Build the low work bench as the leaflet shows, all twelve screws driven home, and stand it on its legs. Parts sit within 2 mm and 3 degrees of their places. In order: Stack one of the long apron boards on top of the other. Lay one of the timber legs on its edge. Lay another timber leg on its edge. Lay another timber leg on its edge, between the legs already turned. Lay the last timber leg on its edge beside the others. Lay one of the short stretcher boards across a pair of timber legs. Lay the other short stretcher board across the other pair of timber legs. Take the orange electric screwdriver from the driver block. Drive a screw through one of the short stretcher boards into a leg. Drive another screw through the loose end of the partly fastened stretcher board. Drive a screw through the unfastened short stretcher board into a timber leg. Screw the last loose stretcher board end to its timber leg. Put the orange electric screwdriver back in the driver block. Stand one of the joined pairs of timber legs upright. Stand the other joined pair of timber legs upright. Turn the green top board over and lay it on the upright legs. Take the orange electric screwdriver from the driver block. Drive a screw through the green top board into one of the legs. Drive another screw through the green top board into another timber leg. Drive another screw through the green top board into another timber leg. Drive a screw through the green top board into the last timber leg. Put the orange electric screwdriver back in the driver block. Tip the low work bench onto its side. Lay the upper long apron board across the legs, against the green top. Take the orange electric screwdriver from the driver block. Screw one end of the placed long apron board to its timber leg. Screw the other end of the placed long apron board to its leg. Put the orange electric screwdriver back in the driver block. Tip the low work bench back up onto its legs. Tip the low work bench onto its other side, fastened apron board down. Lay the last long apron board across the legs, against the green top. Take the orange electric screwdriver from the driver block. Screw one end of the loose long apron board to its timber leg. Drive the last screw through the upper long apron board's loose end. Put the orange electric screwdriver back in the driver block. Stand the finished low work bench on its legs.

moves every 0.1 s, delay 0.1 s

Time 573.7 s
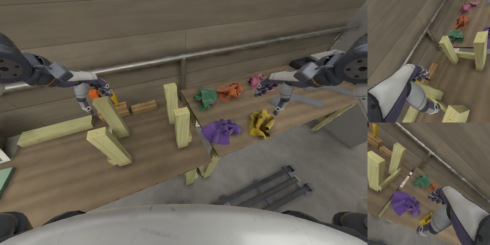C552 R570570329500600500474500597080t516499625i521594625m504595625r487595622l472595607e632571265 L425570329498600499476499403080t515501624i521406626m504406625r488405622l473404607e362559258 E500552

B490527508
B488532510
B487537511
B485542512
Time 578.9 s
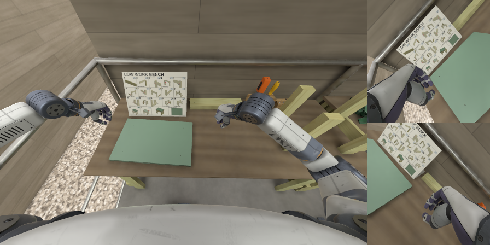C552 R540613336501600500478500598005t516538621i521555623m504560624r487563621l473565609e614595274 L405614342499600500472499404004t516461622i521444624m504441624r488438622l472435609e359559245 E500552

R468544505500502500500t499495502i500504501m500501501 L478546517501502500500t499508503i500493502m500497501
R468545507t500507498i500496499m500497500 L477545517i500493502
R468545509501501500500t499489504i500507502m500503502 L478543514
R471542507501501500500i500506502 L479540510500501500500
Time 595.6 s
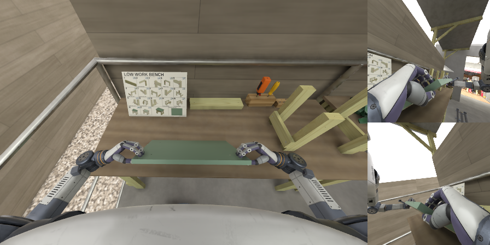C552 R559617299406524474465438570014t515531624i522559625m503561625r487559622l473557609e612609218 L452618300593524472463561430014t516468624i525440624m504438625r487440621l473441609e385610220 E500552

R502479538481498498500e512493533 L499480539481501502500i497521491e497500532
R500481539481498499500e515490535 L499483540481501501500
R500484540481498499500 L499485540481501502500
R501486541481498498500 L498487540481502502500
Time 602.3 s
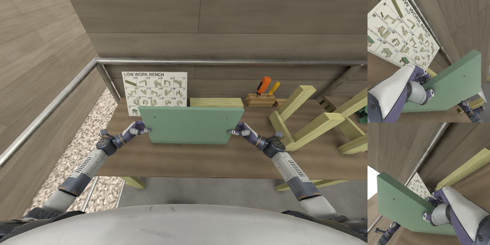C552 R559630342400501501501501600012t517535625i522562625m504562626r488568622l473570610e609615237 L453631344600501499499498400011t517464623i523438625m504438627r487432621l473430609e392616241 E500552

Rt507541474m501481492
Ri497479491
R500499499
Rt506540475
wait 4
R500498498
hold
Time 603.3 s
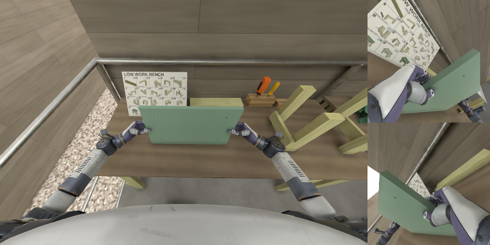C552 R559630342400501502502501600011t517537624i522564625m504563627r488568622l473570610e609615237 L453631344600501499499498400011t517464623i523438625m504438627r487432621l473430609e392616241 E500552

hold
hold
R500495499 L501494500
R500491499 L500490500
R500485499498500501500e511491500 L500484500498501500500
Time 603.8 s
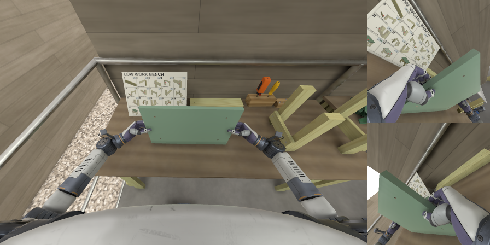C552 R559630341400501502502501600011t517537624i522564625m504563627r488568622l473570610e609614236 L453631344600501499499498400011t517464623i523438625m504438627r487432621l473430609e391616241 E500552

R500480500496500500500 L499480499496501500500
R500472500493499500500 L499474499493500500500
R501467501490499501500 L500469499489500499500
R501466500486499501500 L501467499486501499500
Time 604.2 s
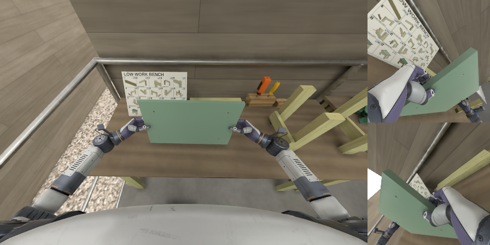C552 R559623342400501502502507600011t517537624i521564625m504563627r488568622l473570610e615609236 L453624344600501498498492400011t518464623i523437625m504438626r487432621l473430609e386611241 E500552

R501467500483499500500 L500468499484501500500
R500469499482499500500 L500470499482501500500
R500470499482499501500 L500470498482500500500
R500473499481499501500 L499472498482500500500
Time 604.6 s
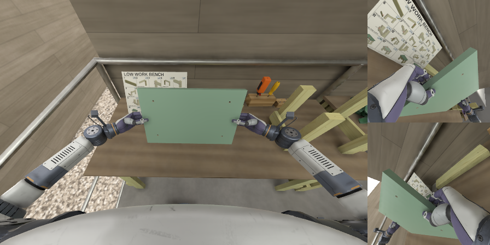C552 R559610343400502501502528596011t517537623i521564625m504563627r488568622l473570610e627594239 L453612344600501498498470404011t518464623i523437625m504438626r487432621l473430609e373596246 E500552

R500473500481499501500 L499473499481501500500
R501474501481500501500 L500475500481501499500
R501475501482500501500 L500476499482500499500e490466512
R500476500482500500500 L500476499482500500500
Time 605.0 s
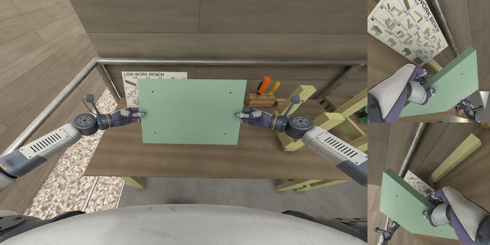C552 R559601343400501500501553585011t518538623i521564625m504563627r488568622l473570610e635577244 L453602344600500497498447415011t519464623i524437625m504438627r487432621l473430609e365579251 E500552

R499477499482499500500 L499474499482500500500
R499477499481499501500 L500475499481501500500
R498477500481500501500 L500477500481500499500
R499478500481500501500 L500478500481500499500
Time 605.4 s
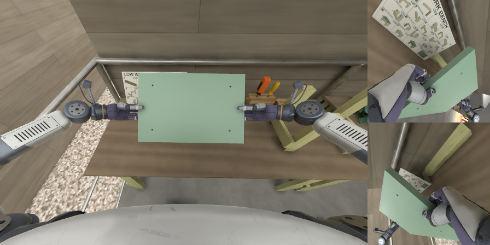C552 R559592344400501500501573569011t518538623i521565625m504563627r488568622l473570610e637568248 L453593344600500498499427432011t519463623i524436625m504438627r487432621l473430609e363569255 E500552

R500479500482500501500 L501479500482500500500
R501480500482500501500 L501478500482500500500
R501480500482499501500 L500478499482500499500
R501480500481499501500 L499478499482500499500
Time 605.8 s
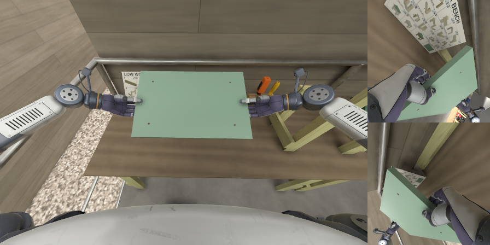C552 R559585344400501500501588547011t519539623i521566625m504563627r488568622l473570610e636566252 L453585344600501498500411454011t520463623i524436625m504438627r487432621l473430609e363566260 E500552

R500479500482500501500 L499479500482501499500
R500479500482500501500 L500479500482501499500
R500480500482500501500 L500479500482500499500
R501481500484500501500 L500481501484500499500
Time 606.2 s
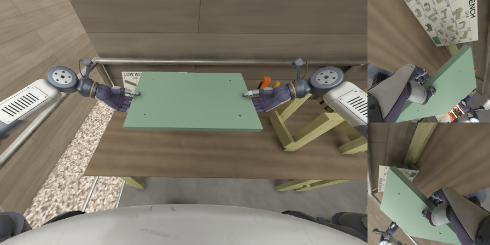C552 R559577344400501500501597523010t520539623i521566626m504563627r488568622l473570610e634567259 L453578344600500498500402479011t521462623i524435625m504438626r487432621l473430609e365564266 E500552

R500483500486500501500 L500484501487500499500
R500487499490499501500 L499489500490500499500
R499491499493499501500 L499492499494500499500
R499495499497500501500 L499495499497500499500
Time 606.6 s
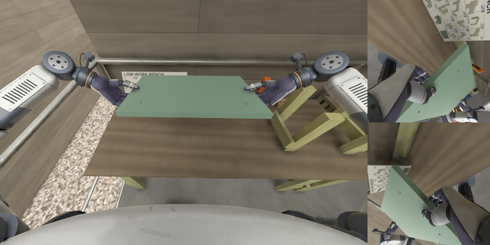C552 R559572345400501499501600504010t521540623i521567626m504563627r488568622l473570610e632567266 L453572345600500498500400497010t522462623i524434625m504439626r487432621l473430609e368563272 E500552

hold
hold
L500497498501499499500
hold
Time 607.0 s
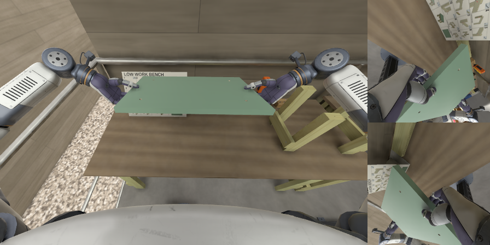C552 R559571345400501499501600499010t521540623i521567626m504563627r488568622l473570610e631567267 L453571345600500498500400502010t522462623i524434625m504439626r487432621l473430609e368563273 E500552

hold
R500498498500501501500
hold
hold
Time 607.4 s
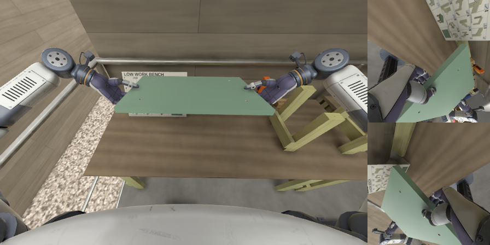C552 R559571345400501499501600499010t521540623i521567626m504563627r488568622l473570610e631567267 L453571345600500498500400501010t522462623i524434625m504439626r487432621l473430609e368563272 E500552

hold
hold
L499499497
hold
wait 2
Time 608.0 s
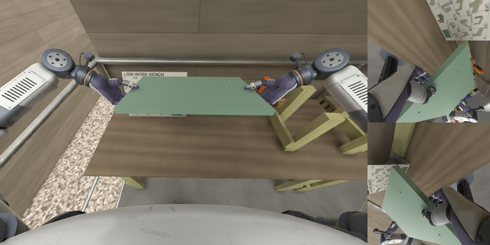C552 R559571345400501500501600499010t521540623i521567626m504563627r488568622l473570610e632567267 L453571345600500498500400501010t522462623i524434625m504439626r487432621l473430609e368563272 E500552

R501497499503500501500 L499498499503499499500
R501497500506500501500 L499498500505499499500
R500497500509501501500 L499498501509500499500
R500498501511501501500e504496492 L498497502511500499500
R500497502512501501500 L498498502513500499500
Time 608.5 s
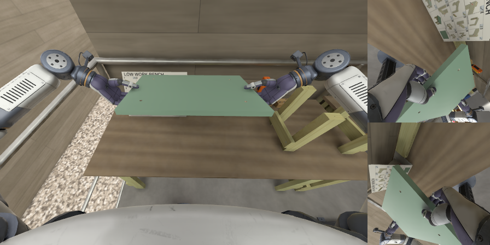C552 R559571345400501499500600506010t521540623i521567626m504563627r488568622l473570610e632567266 L453571345600499498499400495010t522462623i524434625m504439626r487432621l473430609e367563271 E500552

R501496502512500500500 L499499502512499499500
R501497502510500500500 L499500501510499499500
R501497501507500501500 L499498501508499499500
R501498500504501501500
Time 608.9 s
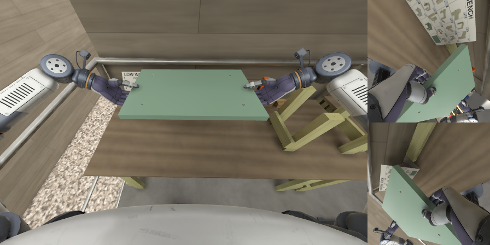C552 R559571347400501499501598522010t521540623i521567626m504563627r488568622l473570610e633566263 L453572347600499499499402480010t522462622i524434625m504439626r487432621l473430609e366564268 E500552

hold
hold
hold
B500498500
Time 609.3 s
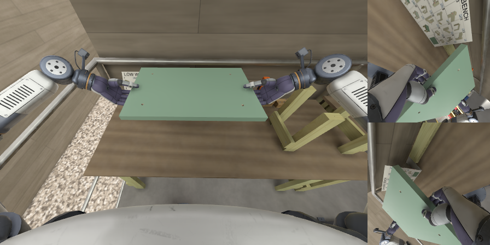C552 R559571347400501500501597525010t521540623i521567626m504563627r488568622l473570610e633566263 L453572347600499499499403476010t522462622i524434625m504439626r487432621l473430609e366564268 E500552

B500494500
B500489500
B500483500
B499477499
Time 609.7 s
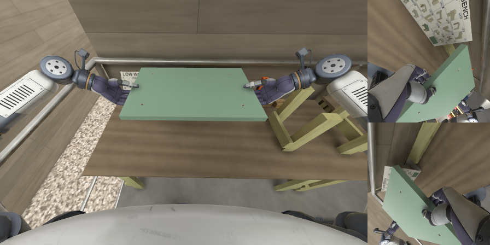C552 R559570347400501500501597525010t521540623i521567626m504563627r488568622l473570610e633566263 L453572347600499499499403476010t522462622i524434625m504439626r487432621l473430609e366564268 E500552

B499471499
L502497498501500499500 B500466500
B500460500
B499455499
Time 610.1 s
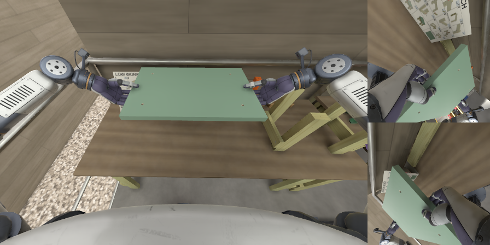C552 R559570347400501500501597525010t521540623i521567626m504563627r488568622l473570610e632566263 L453572347600499499499403476010t522462622i524434625m504439626r487432621l473430609e364564268 E500552

B499451499
L501497497 B500446499
B499443499
B499439499
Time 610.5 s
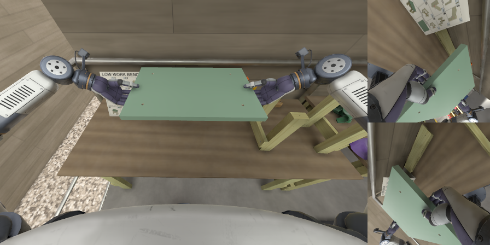C552 R559570347400501500501597525010t521540623i521567626m504563627r488568622l473570610e631566263 L453572347600499499499403476010t522462622i524434625m504439626r487432621l473430609e363564268 E500552

B500436499
B499432499
B499430499
B500428499
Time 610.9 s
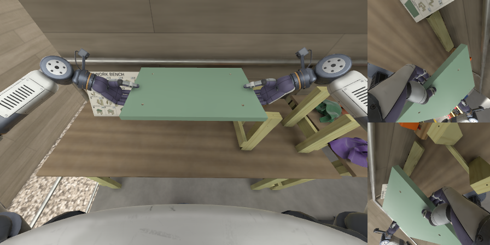C552 R559571347400501500501597525010t521540623i521567626m504563627r488568622l473570610e630566262 L453572347600499499499403476010t522462622i524434625m504439626r487432621l473430609e363564268 E500552

B499427499
B499426499
B500426499
B500426499
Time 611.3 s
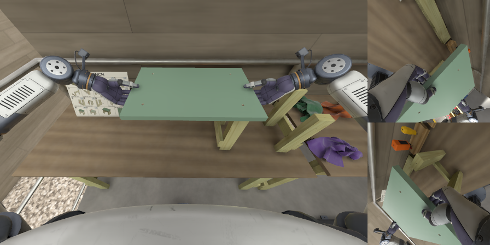C552 R559571347400501500501597525010t521540623i521567626m504563627r488568622l473570610e629566263 L453572347600499499499403476010t522462622i524434625m504439626r487432621l473430609e362564268 E500552

B500425499
B500427499
B499428499
B499430499
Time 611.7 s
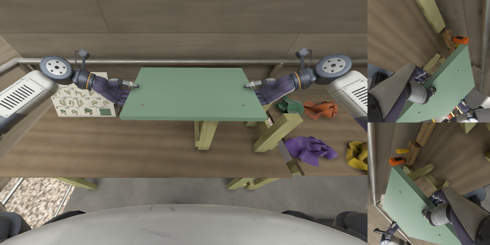C552 R559571347400501500501597525010t521540623i521567626m504563627r488568622l473570610e629566262 L453572347600499499499403476010t522462622i524434625m504439626r487432621l473430609e362564268 E500552

B500431499
B500434499
B500438499
B500441499
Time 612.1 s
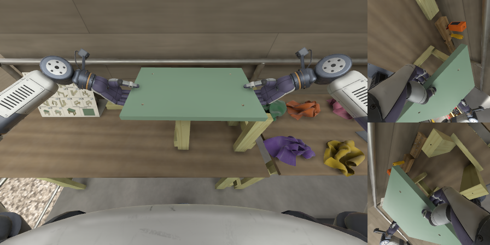C552 R559571347400501500501597525010t521540623i521567626m504563627r488568622l473570610e630566263 L453572347600499499499403476010t522462622i524434625m504439626r487432621l473430609e362564268 E500552

B500446500
B500450500
B500454499
B500460499
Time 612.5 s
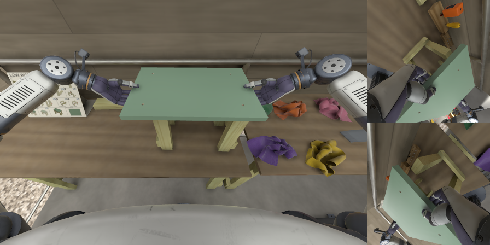C552 R559571347400501500501597525010t521540623i521567626m504563627r488568622l473570610e631566263 L453572347600499499499403476010t522462622i524434625m504439626r487432621l473430609e363564268 E500552

B500465500
B501471500
B501475500
B500481499
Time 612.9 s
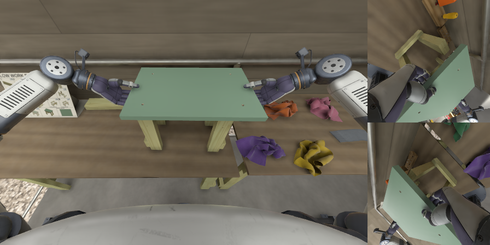C552 R559571347400501500501597525010t521540623i521567626m504563627r488568622l473570610e632566263 L453572347600499499499403476010t522462622i524434625m504439626r487432621l473430609e364564268 E500552

B499487499
B500493500
hold
hold
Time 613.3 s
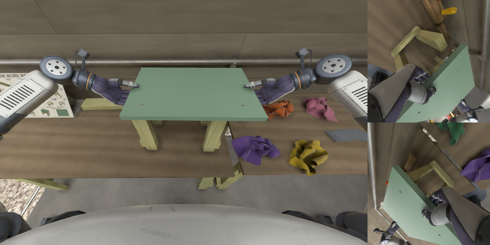C552 R559571347400501500501597525010t521540623i521567626m504563627r488568622l473570610e633566263 L453572347600499499499403476010t522462622i524434625m504439626r487432621l473430609e365564268 E500552

hold
hold
hold
hold
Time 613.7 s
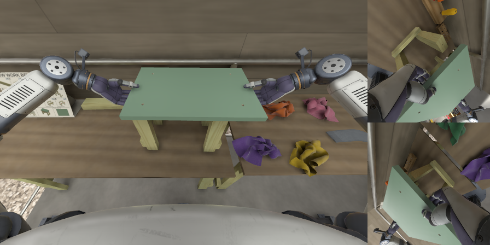C552 R559571347400501500501597525010t521540623i521567626m504563627r488568622l473570610e634566263 L453572347600499499499403476010t522462622i524434625m504439626r487432621l473430609e366564268 E500552

hold
hold
hold
hold
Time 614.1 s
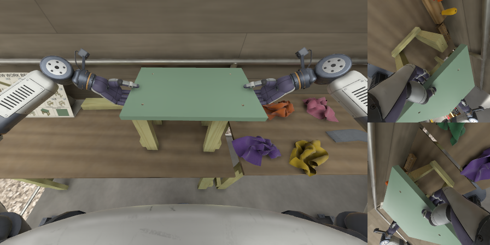C552 R559571347400501500501597525010t521540623i521567626m504563627r488568622l473570610e634566262 L453572347600499499499403476010t522462622i524434625m504439626r487432621l473430609e366564268 E500552

hold
R497503501 L496503502
R492509504 L491509506
R485517508500501501500 L485517510
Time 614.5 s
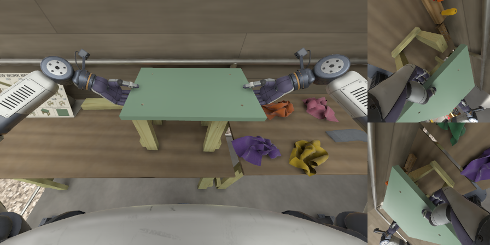C552 R559571348400501500501597525010t521540623i521567626m504563627r488568622l473570610e633567263 L452572348600499499499403475010t522462622i524434625m504439626r487432621l473430609e366564268 E500552

R481521510 L481522513
R480524510501501501500 L480524515501501499500
R481523510 L481521515
R486518508 L485516513501500500500
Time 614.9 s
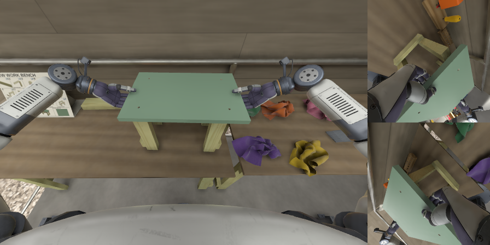C552 R551581352400501501501597525010t521540623i521567626m504563627r488568622l473570610e630572267 L445582354600499498498403475010t522462622i524434625m504439626r487432621l473430609e367567269 E500552

R491513506 L490512509
R496505503 L495505504
hold
hold
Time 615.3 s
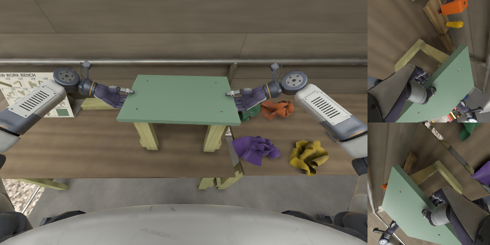C552 R547587355400501501501597526010t521540623i521567626m504563627r488568622l473570610e627576270 L441587358600500498499403475010t522462622i524434625m504439626r487432621l473430609e369569271 E500552

hold
L500498498
hold
hold
hold
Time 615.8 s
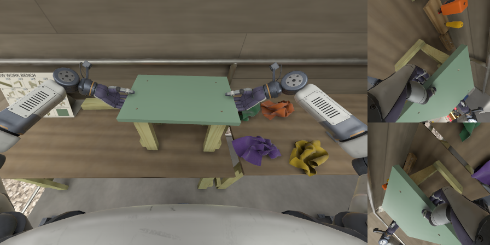C552 R547587355400501501501597526010t521540623i521567626m504563627r488568622l473570610e627576270 L441587358600500498499403475010t522462622i524434625m504439626r487432621l473430609e369569271 E500552

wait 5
R501500499 L500500498
R501503500 L500503497
R501504502 L500505496
R501503502500499501500 L499505497501499499500
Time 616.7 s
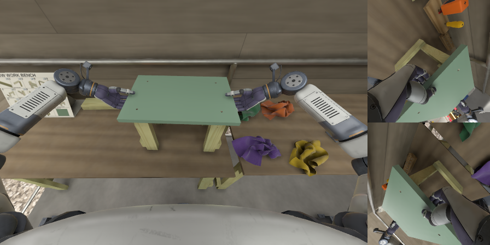C552 R547587355400501501501597526010t521540623i521567626m504563627r488568622l473570610e627576270 L441588357600500498499403475010t522461622i524434625m504439626r487432621l473430609e369570271 E500552

R501501501
L499499498
hold
hold
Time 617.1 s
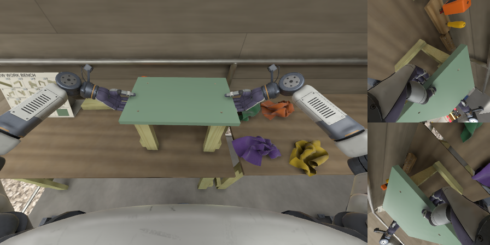C552 R547589356400501500501597525010t521540623i521567626m504563627r488568622l473570610e627577271 L441590357600499499499403475010t522461622i524434625m504439626r487432621l473430609e369570269 E500552

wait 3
R501498498
L500497499
R501498498500501501500 L500497500
R500498498 L499496500500501499500
hold
hold
